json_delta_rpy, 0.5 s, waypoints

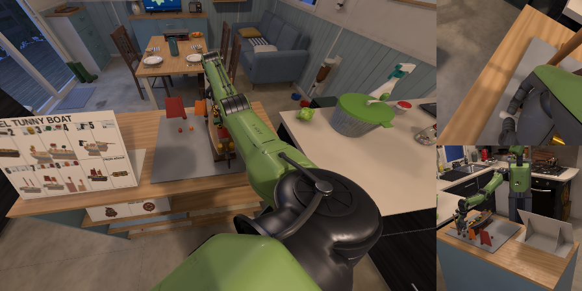R 680 -419 96, 37 37 -86, -39 -77 -50, 0, tips 18 35 107, 19 55 108, 6 45 64, -10 42 57. Base. Head -37 52. Camera 111 -45 566, 50 -37 -79, -60 -80 0

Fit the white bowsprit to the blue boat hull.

{"arm": {"position": {"x": -12.6, "y": 4.2, "z": 0.7}, "rotation": {"roll": -1.3, "pitch": 1.0, "yaw": -0.1}, "thumb": {"thumb_x": 0.7, "thumb_y": 4.1, "thumb_z": -1.8}, "index": {"index_x": 0.7, "index_y": -4.1, "index_z": -2.3}, "middle": {"middle_x": 0.0, "middle_y": 0.1, "middle_z": 0.0}, "ring": {"ring_x": 0.0, "ring_y": 0.1, "ring_z": 0.0}}}
